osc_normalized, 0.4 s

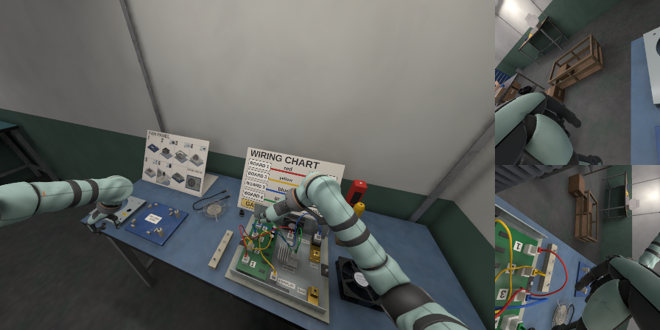R 476 -53 197, 52 18 -84, -43 90 -7, 34, tips 12 7 104, 13 71 105, 5 36 62. L 473 528 106, 0 -1 -100, 45 -89 1, 28, tips 13 -11 104, 13 -68 106, 6 -37 62. Base. Camera 123 4 643, 82 3 -57, 3 -100 0

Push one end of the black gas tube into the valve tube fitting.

[-0.239, -0.107, -0.111, 0.085, -0.004, -0.385, 0.16, 0.000, 0.000, 0.000, 0.000, 0.000, 0.000, 0.000, 0.000, 0.000, 0.000, 0.000, 0.000, 0.000, 0.000, 0.000, 0.30, 0.000, 0.000, 0.000, 0.000, 0.000, 0.000, 0.000, 0.000, 0.000, 0.000, 0.000, 0.000]
